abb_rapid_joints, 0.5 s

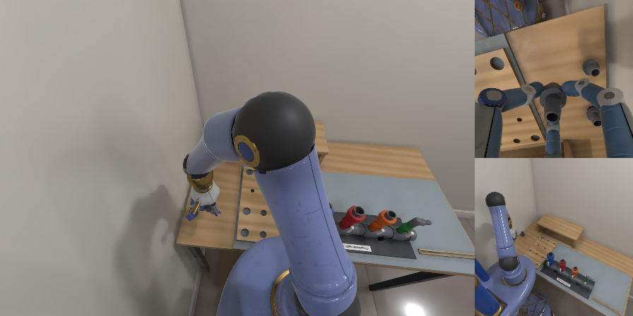R joints -44 28 6 121 -6 32 8, 320 290 159, 0 -1 -100, 70 72 0, 27, tips 0 -23 145, 19 9 144, -18 9 144. Torso joints 585. Base. Camera 15 159 843, 61 6 -79, 10 -100 0
MoveAbsJ [-43.5,27.8,5.6,120.5,-5.7,32.2,7.5], vmax, fine, tool0;
g_MoveTo 26.8;
Set_thumb [0.0,-22.6,145.2];
Set_index [19.4,8.6,144.5];
Set_middle [-18.1,9.4,144.3];
Set_torso [585.0];
Set_base [0.0,0.0,0.0];

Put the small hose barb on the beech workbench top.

MoveAbsJ [-50.0,45.9,3.6,113.0,-6.8,20.8,14.4], vmax, fine, tool0;
g_MoveTo 12.2;
Set_thumb [0.0,3.6,131.3];
Set_index [-8.5,-8.9,125.0];
Set_middle [7.3,-7.3,127.3];
Set_base [0.0,0.1,0.0];
